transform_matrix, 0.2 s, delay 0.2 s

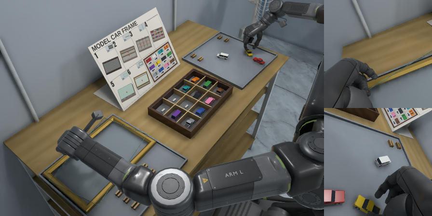R 402 -599 48, 0 0 -100, 75 66 0, 15, tips 15 26 125, 15 68 125, 7 43 74, -10 40 66, -21 39 60. L 670 351 96, -2 -31 -95, -100 5 0, 55, tips 15 1 124, 15 -94 125, 6 -44 74, -10 -40 66, -22 -39 60. Base. Camera 129 701 868, 38 -60 -71, -85 -52 -1
right matrix: -0.659 0.753 0.004 0.402 0.753 0.659 0.000 -0.599 -0.002 0.003 -1.000 0.048; gripper: 0.015; thumb: 0.015 0.026 0.125; index: 0.015 0.068 0.125; middle: 0.007 0.043 0.074; ring: -0.010 0.040 0.066; little: -0.021 0.039 0.060
left matrix: -0.051 -0.999 -0.019 0.670 -0.949 0.054 -0.310 0.351 0.311 0.002 -0.950 0.096; gripper: 0.055; thumb: 0.015 0.001 0.124; index: 0.015 -0.094 0.125; middle: 0.006 -0.044 0.074; ring: -0.010 -0.040 0.066; little: -0.022 -0.039 0.060
base: 0.000 0.000 0.000

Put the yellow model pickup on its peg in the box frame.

right matrix: -0.658 0.753 0.003 0.403 0.753 0.658 0.000 -0.599 -0.002 0.002 -1.000 0.033; gripper: 0.014; thumb: 0.015 0.026 0.124; index: 0.015 0.067 0.125; little: -0.021 0.039 0.059
left matrix: -0.051 -0.999 -0.019 0.670 -0.949 0.054 -0.311 0.351 0.311 0.002 -0.950 0.096; thumb: 0.015 0.001 0.125; index: 0.015 -0.095 0.126; middle: 0.006 -0.043 0.073; little: -0.021 -0.039 0.060
